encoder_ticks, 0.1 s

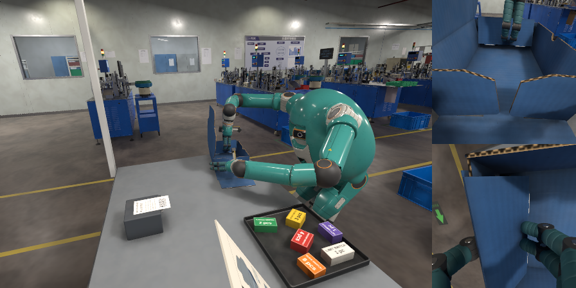R joints 106 58 -72 107 83 -100 -16, 503 -172 849, 7 -23 -97, 5 97 -23, 37, tips 0 -26 144, 12 28 146, -12 27 145. L joints 71 61 -51 92 140 -48 9, 520 50 835, -3 -94 -33, -100 4 0, 126, tips 0 98 130, 12 -100 131, -12 -98 132. Torso joints 378. Base. Camera 752 1057 1304, -15 -93 -33, -99 17 -3
3254,2710,1232,3269,2990,906,1871,37,0,-26,144,12,28,146,-12,27,145,2852,2742,1462,3099,3644,1497,2147,126,0,98,130,12,-100,131,-12,-98,132,378,0,0,2048

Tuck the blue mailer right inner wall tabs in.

3254,2709,1232,3269,2989,906,1871,35,0,-26,144,12,28,146,-12,26,145,2853,2742,1462,3098,3643,1497,2147,126,0,92,133,12,-95,134,-12,-94,135,378,0,0,2048
